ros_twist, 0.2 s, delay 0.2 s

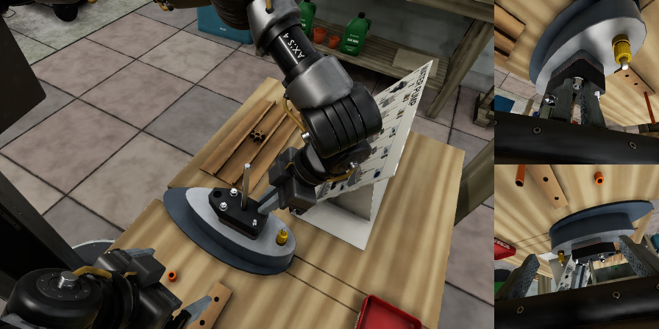R 466 -7 992, 17 56 -81, -96 29 0, 110. L 551 199 944, -44 -16 -88, 34 -94 0, 12. Base. Camera 602 -128 1468, -18 61 -77, 94 34 5

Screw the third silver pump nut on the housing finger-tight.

right_twist: {linear: {x: 0.000, y: 0.000, z: 0.000}, angular: {x: 0.00, y: 0.00, z: 0.00}}
right_gripper: {position: 0.110}
left_twist: {linear: {x: -0.001, y: 0.001, z: 0.000}, angular: {x: 0.00, y: 0.01, z: -0.55}}
left_gripper: {position: 0.000}
cmd_vel: {linear: {x: 0.000, y: 0.000}, angular: {z: 0.00}}
